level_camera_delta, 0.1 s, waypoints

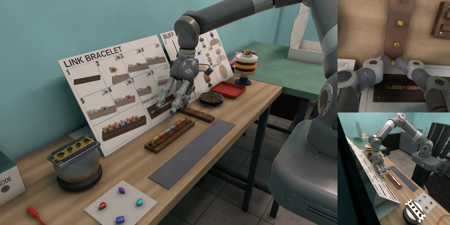R 53 434 878, -6 99 -9, -54 -10 -84, 4, tips 0 -16 176, 30 125 157, 0 12 179, -30 125 157. Camera 473, 0 48 88, 100 0 0

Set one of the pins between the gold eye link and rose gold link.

R500492499500499500496t500507496i500493506m500489494r500493506
